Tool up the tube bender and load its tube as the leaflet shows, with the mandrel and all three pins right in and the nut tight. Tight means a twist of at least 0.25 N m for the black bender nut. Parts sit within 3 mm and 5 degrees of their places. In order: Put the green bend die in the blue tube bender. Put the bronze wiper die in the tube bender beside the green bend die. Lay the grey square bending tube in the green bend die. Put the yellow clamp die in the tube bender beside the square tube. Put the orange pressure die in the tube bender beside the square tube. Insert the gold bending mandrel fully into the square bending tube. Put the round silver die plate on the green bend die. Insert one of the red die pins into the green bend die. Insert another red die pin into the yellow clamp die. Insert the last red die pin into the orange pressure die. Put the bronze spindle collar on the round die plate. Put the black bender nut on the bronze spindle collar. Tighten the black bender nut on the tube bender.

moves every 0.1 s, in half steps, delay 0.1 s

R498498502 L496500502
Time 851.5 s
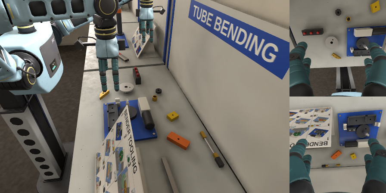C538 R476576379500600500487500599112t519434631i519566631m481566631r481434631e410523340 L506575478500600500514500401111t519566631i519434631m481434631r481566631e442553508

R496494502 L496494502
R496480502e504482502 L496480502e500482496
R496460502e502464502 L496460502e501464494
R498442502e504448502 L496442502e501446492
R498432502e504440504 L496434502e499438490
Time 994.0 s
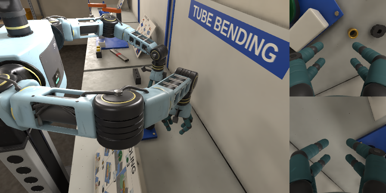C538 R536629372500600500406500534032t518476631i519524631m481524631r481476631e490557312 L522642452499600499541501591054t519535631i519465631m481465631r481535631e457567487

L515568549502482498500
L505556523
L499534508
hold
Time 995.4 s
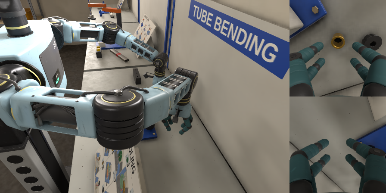C538 R536629372500600500406500534032t518476631i519524631m481524631r481476631e490557312 L525657461499600500531500595054t519535631i519465631m481465631r481535631e457575485

L498520500t500488500i500512500m500512500r500488500
L498510500t500488500i500512500m500512500r500488500
Lt500488500i500512500m500512500r500488500
Lt500488500i500512500m500512500r500488500
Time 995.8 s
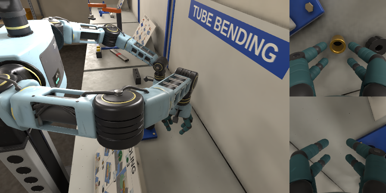C538 R536629372500600500406500534032t518476631i519524631m481524631r481476631e490557312 L526662461500600500531500595035t519525631i519474631m481474631r481527631e458578483

L498500500t500492500
Lt500492496i500514495m500511496r500488495
Lt500484492i500528487m500521489r500478488
Lt500477487i500537478m500528482r500471481
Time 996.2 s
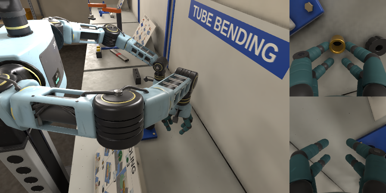C538 R536629372500600500406500535032t518476631i519524631m481524631r481476631e490557312 L526663461500600500531500595025t519520632i519478632m481486630r481514630e458578483

L498498500t500477489i500535480m500521487r500479487
L498488500t500474488i500538478m500521487r500480487
L496476499r500480488
L496450497500502500500
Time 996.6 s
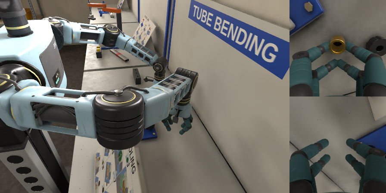C538 R536629372500600500406500534032t518476631i519524631m481524631r481476631e490557312 L526663461500600500531500595022t519519630i519480631m481495626r481505625e458578483

L493426495e500458516
L487402490500506500500
L478388483500512500500
L462382468500520502500
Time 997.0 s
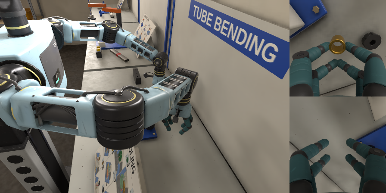C538 R536629372500600500406500534032t518476631i519524631m481524631r481476631e490557312 L525655461500600500532500595022t519519630i519480631m481495626r481505626e457573486

L448386454500530502500
L429400433500542502500
L413420418500552502500
L399444404500562502500
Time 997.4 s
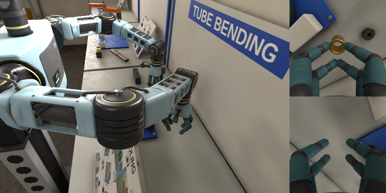C538 R536629372500600500406499535032t518476631i519524631m481524631r481476631e490557312 L519636455501600500545499590022t519519630i519480631m481495626r481505626e453564492

L388464396500568502500
L383478389500572502500
L381486389500572502500t499475489
L388494394499568504500
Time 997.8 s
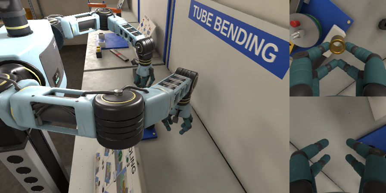C538 R536629372500600500406500535032t518476631i519524631m481524631r481476631e490557312 L505629441501600500568499573022t519519630i519480631m481495626r481505626e451560494

L399500406499560504500e522496477
L425510430499544504500e522500475
L450516456500528502500
hold
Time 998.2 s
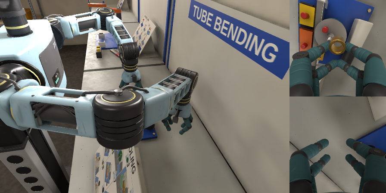C538 R536629372500600500406500535032t518476631i519524631m481524631r481476631e491557312 L489628426501600500589499545022t518519630i519480631m481495626r481505626e454559492

L487508492
hold
hold
hold
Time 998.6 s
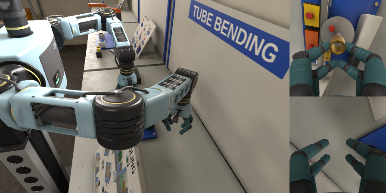C538 R536629372500600500406500534032t518476631i519524631m481524631r481476631e490557312 L485631422500600500593500537022t518519630i519480631m481495626r481505626e455560490

L498502498500500502500
L500504500501500504500
L500514500503500507500
L500524500503500507500
L498536500
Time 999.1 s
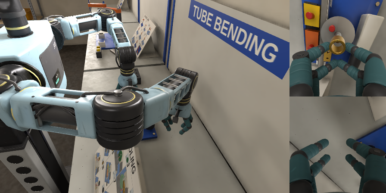C538 R536629372500600500406500535032t518476631i519524631m481524631r481476631e490557312 L485631422499600500593501537022t518519630i519480631m481495626r481505626e455560490

L498542500
L496546499
L498546500
L498540500500500500500t501476490i499539477
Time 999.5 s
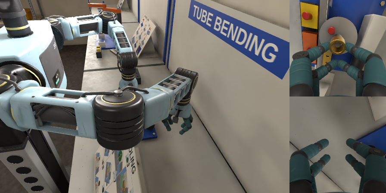C538 R536629372500600500406500534032t518476631i519524631m481524631r481476631e490557312 L485638422496600502593503537022t518519630i519480631m481495626r481505626e456563488

L498534502
L498524500
L498516500
hold
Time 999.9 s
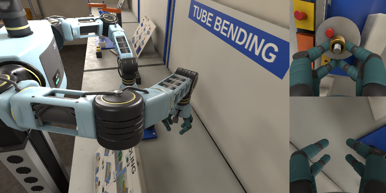C538 R536629372500600500406500534032t518476631i519524631m481524631r481476631e490557312 L485644422496600502593503537022t519519630i519480631m481495626r481505626e457566488

hold
hold
Lt500487496i500521491m500511494r500489494
L498498500t500499500i500499500m500501500r500501500
L498490500t500502500i500498500m500498500r500502500
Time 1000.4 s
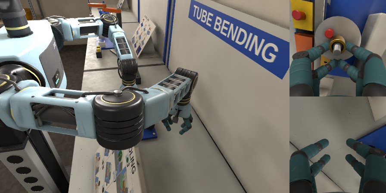C538 R536629372500600500406500535032t518476631i519524631m481524631r481476631e490557312 L485644422496600502593503537023t519519630i519480631m481494626r481505626e457567487

L498476502t500504500i500496500m500496500r500504500
L499448504500498500500t500511500i500491499m500485502r500514502
L504422511500494500500t500512501i500490500m500481504r500519504
L518406529500482500500t499507501i500494500m500482504r500518504
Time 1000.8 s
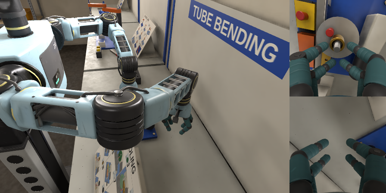C538 R536629372500600500406500534032t518476631i519524631m481524631r481476631e490557312 L485640422496600502593503537038t519527631i519473631m481486628r481514627e456566488

L535402552500466498500m500488502r500512502
L558422584502444498500m500493501r500507501e469462534
L575446606502428498500t500503500i500497500m500493501r500507501
L589472624502416498500r500506501
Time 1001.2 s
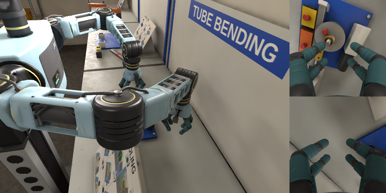C538 R536629372500600500406500535032t518476631i519524631m481524631r481476631e490557312 L491626430496600501584502554046t518532631i519469631m481471631r481529630e453559493

L594488631503410496500m500496500
L595496636503408496500
L595502638503408494500t500504500i500495500m500495500r500505500
L593510635503410494500i500496500
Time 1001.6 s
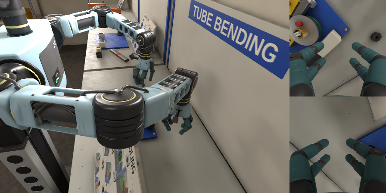C538 R536629372500600500406500534032t518476631i519524631m481524631r481476631e491557312 L506624450497600500550502587052t518535631i519466631m481466631r481534631e448558497

L590524631503412494500
L581544619503418496500
L573568606503428496500
L558590584503442496500
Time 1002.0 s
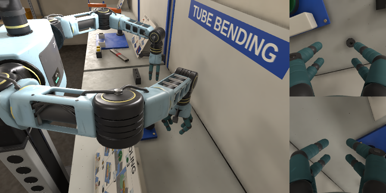C538 R536629372500600500406500534032t518476631i519524631m481524631r481476631e490557312 L520628470498600499506501600059t518538631i519463631m481463631r481538631e449560497

L543606563503456496500
L526612540503472496500
L515608522503484496500
L507588509
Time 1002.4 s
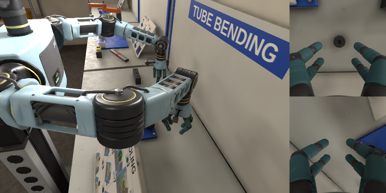C538 R536629372500600500406500534032t518476631i519524631m481524631r481476631e490557312 L527644480499600499482501598059t518538631i519463631m481462631r481538631e453568491

L502564502
L498536500
hold
hold
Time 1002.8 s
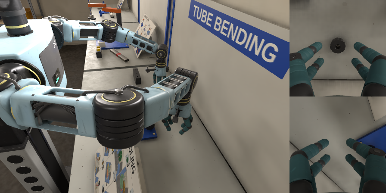C538 R536629372500600500406500535032t518476631i519524631m481524631r481476631e490557312 L528654481499600500480500598059t518538631i519463631m481462631r481538631e455574488

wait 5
L496498497
hold
hold
hold
L498508500
L498520500500498500500
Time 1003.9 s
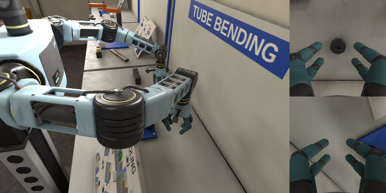C538 R536629372500600500406500534032t518476631i519524631m481524631r481476631e490557312 L528654481500600500481500598059t518538631i519463631m481462631r481538631e455574488

L498538500
L498550500
L498548500
L498536498t500494500i500506500m500506500r500494500
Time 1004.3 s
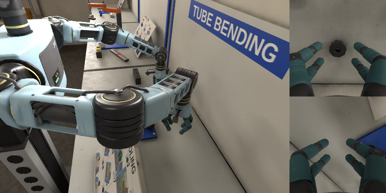C538 R536629372500600500406500535032t518476631i519524631m481524631r481476631e490557312 L528658481500600500480500598059t518538631i519463631m481462631r481538631e456577486

L498520500t500488500i500512500m500512500r500488500
L496510497t500488500i500512500m500512500r500488500
L496504499t500487500i500512500m500512500r500488500
Lt500487500i500512500m500513500r500488500
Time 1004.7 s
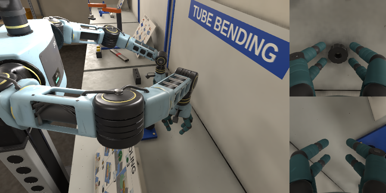C538 R536629372500600500406500534032t518476631i519524631m481524631r481476631e490557312 L528664481500600500480500598040t518528632i519471631m481471631r481529631e457579484

Lt500497500i500506500m500506500r500494500
Lt500493497i500512496m500512496r500488496
Lt500484493i500523490m500524490r500477490
Lt500478490i500531484m500532483r500468484
